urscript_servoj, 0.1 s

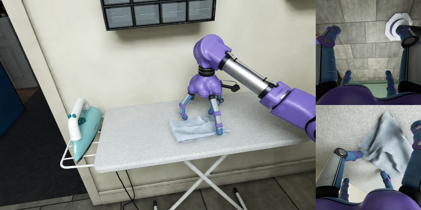R joints 35 14 80 71 -148 3, 656 -385 910, 3 -3 -100, 59 81 -1, 93, tips 0 -35 179, 137 0 163, 0 77 179, -122 0 173. L joints -13 129 122 -81 69 -80, 444 405 1080, 0 0 -100, 0 -100 0, 195, tips 0 110 179, 110 0 179, 0 -110 179, -110 0 179. Camera 360 209 1357, 58 -63 -52, -76 -65 -7
servoj([0.6080, 0.2504, 1.3895, 1.2470, -2.5868, 0.0524]) # right
rq_move(134) # right
set_thumb([0.000, -0.035, 0.179]) # right
set_index([0.137, 0.000, 0.163]) # right
set_middle([0.000, 0.077, 0.179]) # right
set_ring([-0.122, 0.000, 0.173]) # right
servoj([-0.2228, 2.2501, 2.1309, -1.4180, 1.2130, -1.4023]) # left
rq_move(0) # left
set_thumb([0.000, 0.110, 0.179]) # left
set_index([0.110, 0.000, 0.179]) # left
set_middle([0.000, -0.110, 0.179]) # left
set_ring([-0.110, 0.000, 0.179]) # left

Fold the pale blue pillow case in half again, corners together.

servoj([0.5971, 0.2537, 1.3820, 1.2206, -2.5391, 0.0162]) # right
set_thumb([0.000, -0.035, 0.178]) # right
